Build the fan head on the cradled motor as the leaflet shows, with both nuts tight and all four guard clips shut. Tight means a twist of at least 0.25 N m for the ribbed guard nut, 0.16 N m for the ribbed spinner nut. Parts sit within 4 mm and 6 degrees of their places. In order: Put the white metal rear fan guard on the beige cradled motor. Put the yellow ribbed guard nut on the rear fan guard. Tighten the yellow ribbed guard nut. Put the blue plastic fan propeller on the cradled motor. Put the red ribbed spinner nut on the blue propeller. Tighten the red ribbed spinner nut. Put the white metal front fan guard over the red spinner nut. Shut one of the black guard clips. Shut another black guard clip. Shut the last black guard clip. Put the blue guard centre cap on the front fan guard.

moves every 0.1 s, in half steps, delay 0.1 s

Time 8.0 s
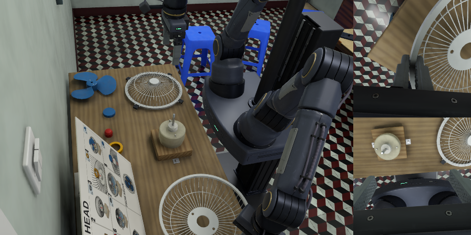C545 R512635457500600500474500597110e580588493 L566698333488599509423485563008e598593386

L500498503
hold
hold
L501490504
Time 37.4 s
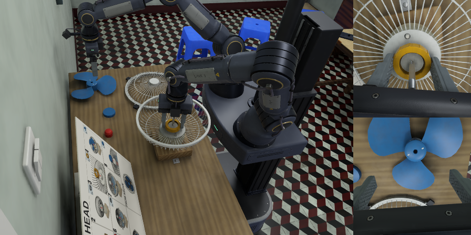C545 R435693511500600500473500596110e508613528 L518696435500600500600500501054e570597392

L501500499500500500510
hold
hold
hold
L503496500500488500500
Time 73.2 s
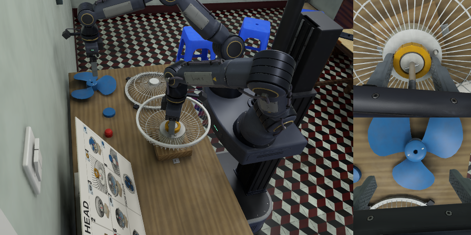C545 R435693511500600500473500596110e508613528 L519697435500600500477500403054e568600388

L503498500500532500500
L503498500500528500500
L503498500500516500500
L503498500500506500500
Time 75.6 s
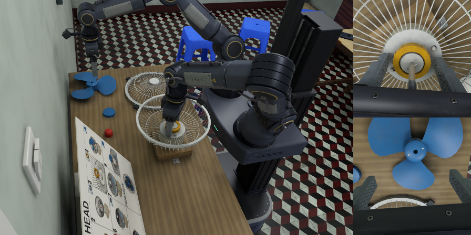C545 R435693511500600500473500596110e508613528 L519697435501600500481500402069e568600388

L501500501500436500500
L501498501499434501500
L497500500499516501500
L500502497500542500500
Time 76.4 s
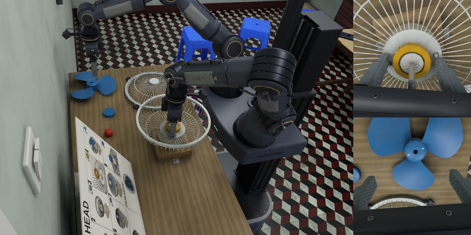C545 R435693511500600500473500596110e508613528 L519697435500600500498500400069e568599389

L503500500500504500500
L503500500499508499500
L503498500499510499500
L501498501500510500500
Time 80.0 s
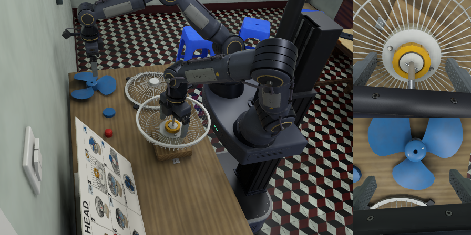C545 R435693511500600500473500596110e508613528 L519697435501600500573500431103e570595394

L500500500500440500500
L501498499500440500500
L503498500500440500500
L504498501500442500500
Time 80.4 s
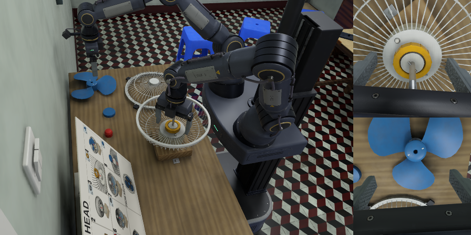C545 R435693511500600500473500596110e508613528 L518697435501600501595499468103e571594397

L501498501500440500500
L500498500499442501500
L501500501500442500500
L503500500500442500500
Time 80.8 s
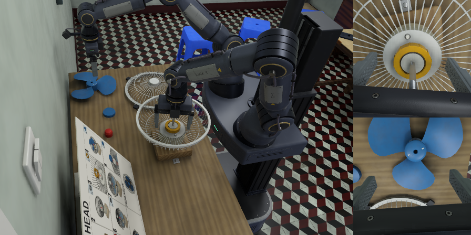C545 R435693511500600500473500596110e508613528 L518697435500600501599499516103e571592399

L501500499500440500500
L503498500500442500500
L503498500500442500500
L503498500500442500500
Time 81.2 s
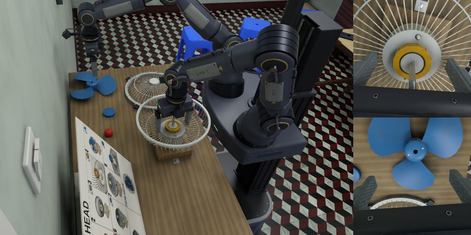C545 R435693511500600500473500596110e508613528 L518697435500600501586500551103e572591402

L501500501500440500500
L501500501500440500500
L501498499500442500500
L501498499500440500500
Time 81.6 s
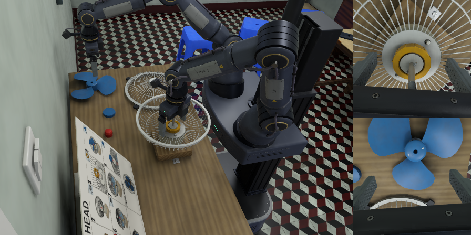C545 R435693511500600500473500596110e508613528 L518697435500600501557499582103e573590404

L503498500500454500500
L503500500500476500500
hold
hold
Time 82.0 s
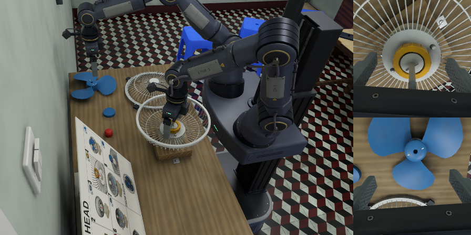C545 R435693511500600500473500596110e508613528 L518697435500600501538499593103e573590405

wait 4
L501498499500500500496
hold
hold
L501498501499500501496
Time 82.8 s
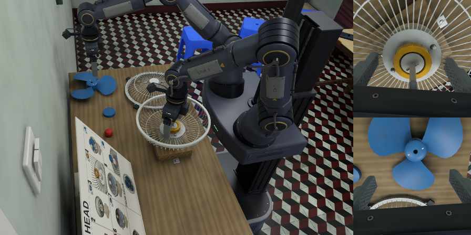C545 R435693511500600500473500596110e508613528 L518697434500600501538499593099e573590405

hold
L503500500500500500496
hold
L503500500500500500496
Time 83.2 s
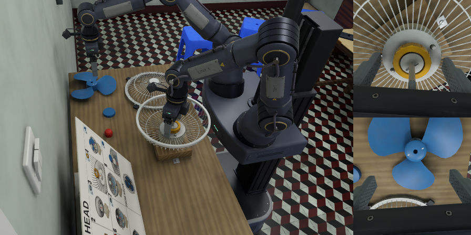C545 R435693511500600500473500596110e508613528 L518697434500600500538500593088e573590405

hold
L503498500500500500496
hold
L500498500500500500496
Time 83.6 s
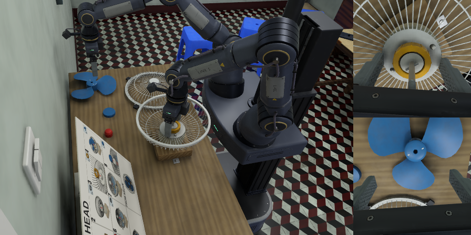C545 R435693511500600500473500596110e508613528 L519697434500600500538500593084e573589405

hold
L503500500500500500496
hold
L503498500500500500496
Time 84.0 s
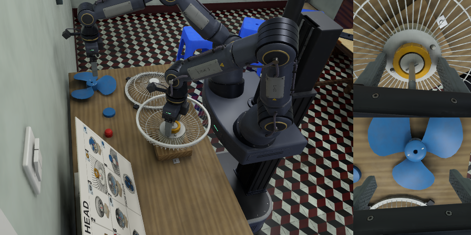C545 R435693511500600500473500596110e508613528 L519697435500600500538500593076e573590405

hold
L500498500500500500496
hold
L503500500500500500496
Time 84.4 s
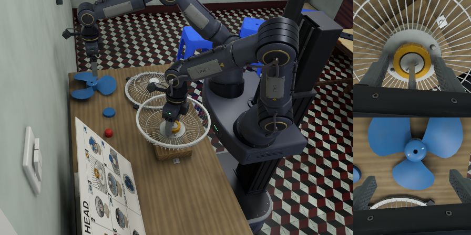C545 R435693511500600500473500596110e508613528 L518697435500600500538500593068e573590406

hold
L503500500500500500496
hold
L501498499500500500496
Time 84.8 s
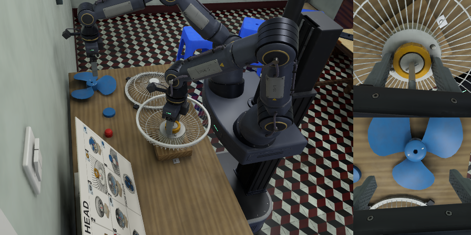C545 R435693511500600500473500596110e508613528 L518697435500600500538500593060e573590406

hold
L501498501501500501496
hold
hold
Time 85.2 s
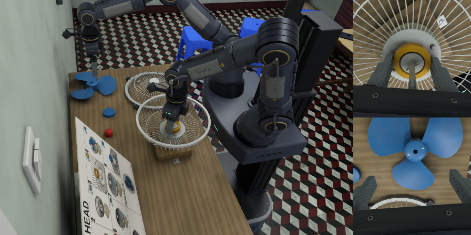C545 R435693511500600500473500596110e508613528 L518697435500600501538499593054e573590405

hold
L503500500500500500496
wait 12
L500498500
hold
hold
hold
hold
hold
hold
hold
L503498500
hold
hold
L503498500499518501500
L503498500499546501500
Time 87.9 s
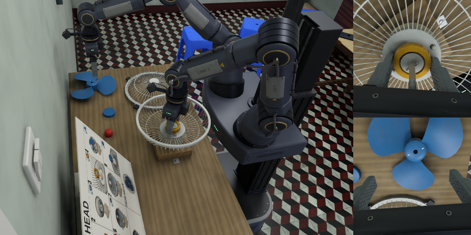C545 R435693511500600500473500596110e508613528 L518697435500600501546500589054e573590405

L503498500500568500500
L503498500500576500500
L503498500500578500500
L501498501500576500500
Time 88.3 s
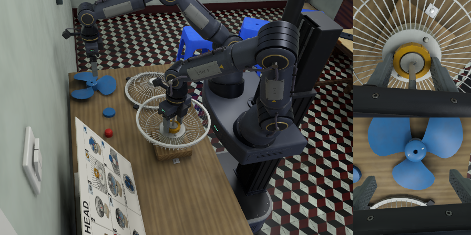C545 R435693511500600500473500596110e508613528 L518697435500600501581500558054e572591402

L501498501500576500500
L501498501500578500500
L501498501500576500500
L501498501500576500500
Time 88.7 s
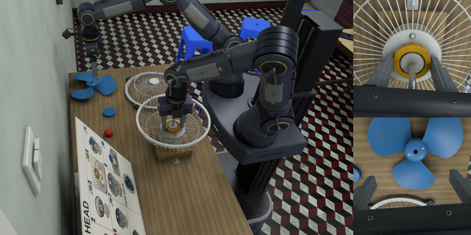C545 R435693511500600500473500596110e508613528 L518697435500600500600500507054e571592399

L503498500500576500500
L503498500500578500500
L503498500500576500500
L503498500501576499500
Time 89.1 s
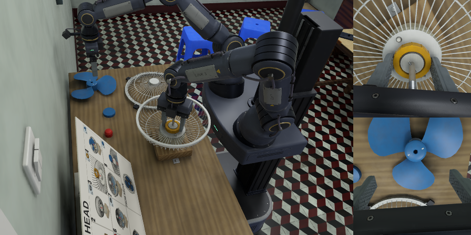C545 R435693511500600500473500596110e508613528 L518697435500600500589500454054e570594396

L503498500501578499500
L503498500500576500500
L503498500500578500500
L503498500500576500500
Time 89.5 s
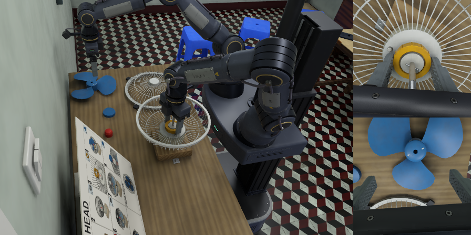C545 R435693511500600500473500596110e508613528 L518697435501600500555500416055e569596393

L503498500500500500500
hold
hold
hold
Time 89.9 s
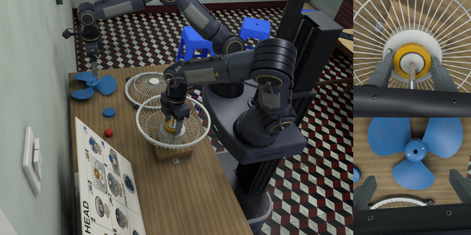C545 R435693511500600500473500596110e508613528 L518697435501600500556500417054e569596393

hold
L503498500500500500540
L503498500500500500540
L503498500500500500540
L503498500500500500540
L501500501500502500540
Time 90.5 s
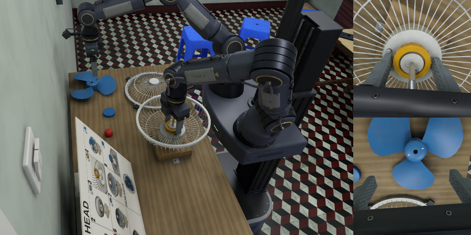C545 R435693511500600500473500596110e508613528 L519697435501600500556499417076e570596394

L500502500500502500520
hold
hold
hold
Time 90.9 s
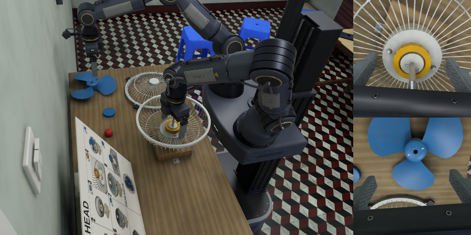C545 R435693511500600500473500596110e508613528 L518697435501600500555499417103e569596393

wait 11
L501498501500494500500
L501498501500470500500
L503498500500448500500
L503498500500438500500
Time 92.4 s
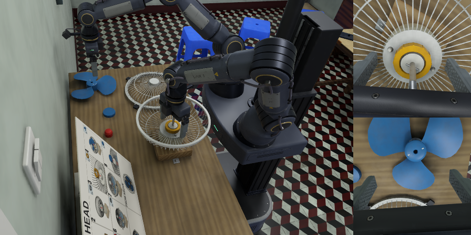C545 R435693511500600500473500596110e508613528 L518697435501600500575499433103e570595395

L503498500500436500500
L501500501499436501500
L501500501499436501500
L503498500500438500500
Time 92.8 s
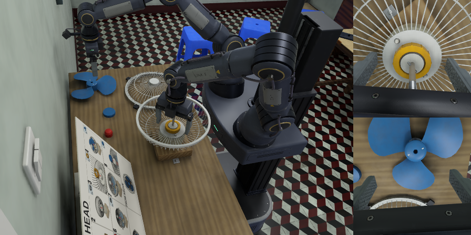C545 R435693511500600500473500596110e508613528 L518697435501600500597499474103e570593398

L501498499500438500500
L500498500500442500500
L501500501500464500500
L503500500
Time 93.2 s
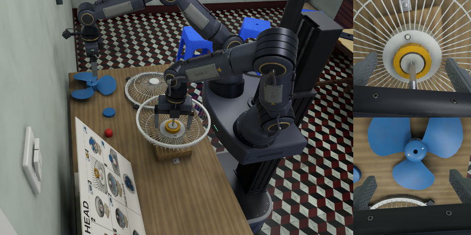C545 R435693511500600500473500596110e508613528 L518697435501600501600499507103e571592400

L504500499500498500500
hold
L503498500
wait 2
L503500500500502500496
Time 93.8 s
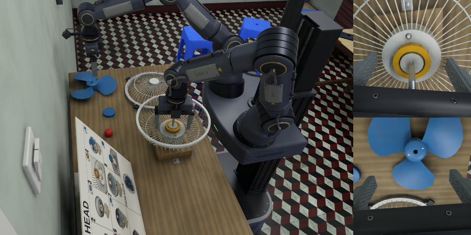C545 R435693511500600500473500596110e508613528 L518697435501600501600499507103e571592400

hold
hold
L500498500500500500496
hold
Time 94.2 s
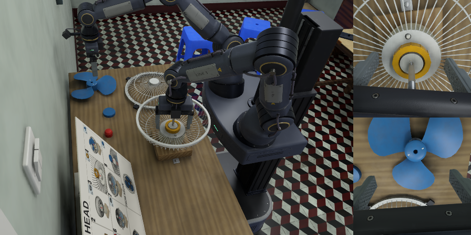C545 R435693511500600500473500596110e508613528 L518697435501600501600499506095e571592400

L503498500500500500496
hold
L503498500500500500496
hold
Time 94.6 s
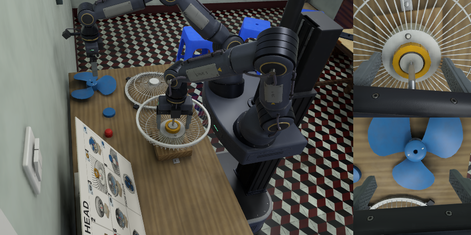C545 R435693511500600500473500596110e508613528 L518697435501600501600499506087e571592400

L500500500500500500496
hold
L503500500500500503496
L503498500
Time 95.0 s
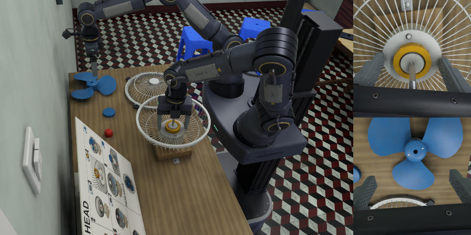C545 R434693511500600500473500596110e508613528 L518697435500600501600499506079e571592400

L503498500500500500496
hold
L501500501500500500496
hold
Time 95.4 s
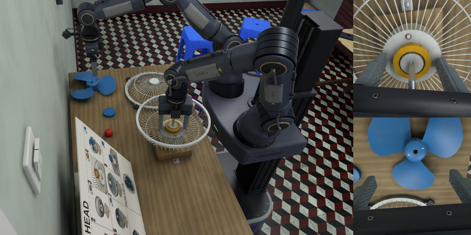C545 R435693511500600500473500596110e508613528 L518697435500600501600500506071e571592400

L503498500500500500496
hold
L501498499500500500496
hold
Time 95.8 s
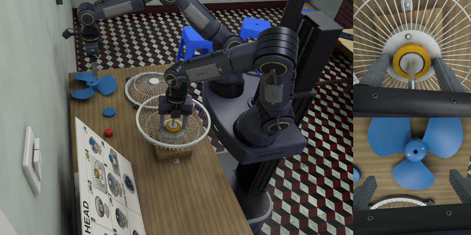C545 R435693511500600500473500596110e508613528 L518697435501600501600499506063e571592400

L503500500500500500496
hold
L501500501500500500496
hold
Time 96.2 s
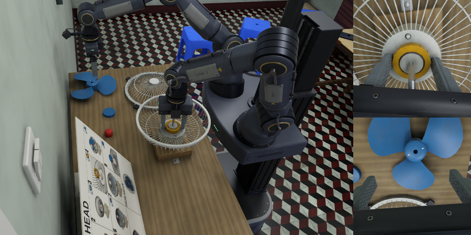C545 R435693511500600500473500596110e508613528 L518697435501600501600499506055e571592400

L503498500500500500496
hold
L503498500500500500496
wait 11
L501498499
hold
hold
hold
hold
hold
hold
L503498500
hold
hold
hold
L503498500500502500500
L503498500500510500500
